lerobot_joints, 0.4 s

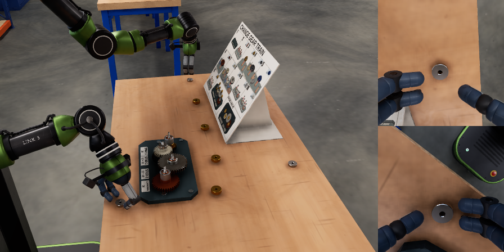R joints -16 -24 122 -36 -79 -117, 348 -211 6, 0 -1 -100, -69 73 0, 38, tips 0 -28 130, 12 27 130, -12 27 130. L joints 24 29 67 -32 -72 -124, 609 514 41, 0 0 -100, 24 97 0, 38, tips 0 28 129, 12 -27 131, -12 -27 131. Torso joints 715. Base. Camera 469 -949 698, 7 84 -53, 99 -10 -2
{"right_j1.pos": -16.0, "right_j2.pos": -23.9, "right_j3.pos": 121.9, "right_j4.pos": -35.8, "right_j5.pos": -79.5, "right_j6.pos": -116.6, "right_grip.pos": 30, "right_thumb_x.pos": 0.0, "right_thumb_y.pos": -28.1, "right_thumb_z.pos": 129.8, "right_index_x.pos": 11.5, "right_index_y.pos": 27.1, "right_index_z.pos": 130.3, "right_middle_x.pos": -11.5, "right_middle_y.pos": 27.3, "right_middle_z.pos": 130.3, "left_j1.pos": 23.7, "left_j2.pos": 28.7, "left_j3.pos": 67.4, "left_j4.pos": -32.5, "left_j5.pos": -72.2, "left_j6.pos": -123.8, "left_grip.pos": 30, "left_thumb_x.pos": 0.0, "left_thumb_y.pos": 27.8, "left_thumb_z.pos": 129.4, "left_index_x.pos": 11.5, "left_index_y.pos": -26.8, "left_index_z.pos": 130.9, "left_middle_x.pos": -11.5, "left_middle_y.pos": -27.1, "left_middle_z.pos": 130.8, "t1.pos": 715.2, "forward.pos": 0.0, "left.pos": 0.0, "turn_left.pos": 0.0}

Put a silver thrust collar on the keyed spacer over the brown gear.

{"right_j1.pos": -16.1, "right_j2.pos": -23.9, "right_j3.pos": 120.8, "right_j4.pos": -36.0, "right_j5.pos": -78.6, "right_j6.pos": -115.8, "right_grip.pos": 30, "right_thumb_x.pos": 0.0, "right_thumb_y.pos": -28.0, "right_thumb_z.pos": 129.8, "right_index_x.pos": 11.5, "right_index_y.pos": 27.2, "right_index_z.pos": 130.2, "right_middle_x.pos": -11.5, "right_middle_y.pos": 26.9, "right_middle_z.pos": 130.3, "left_j1.pos": 23.7, "left_j2.pos": 28.7, "left_j3.pos": 67.4, "left_j4.pos": -32.5, "left_j5.pos": -72.2, "left_j6.pos": -123.8, "left_grip.pos": 30, "left_thumb_x.pos": 0.0, "left_thumb_y.pos": 27.8, "left_thumb_z.pos": 129.5, "left_index_x.pos": 11.5, "left_index_y.pos": -26.9, "left_index_z.pos": 130.8, "left_middle_x.pos": -11.5, "left_middle_y.pos": -26.9, "left_middle_z.pos": 130.9, "t1.pos": 715.2, "forward.pos": 0.0, "left.pos": 0.0, "turn_left.pos": 0.0}
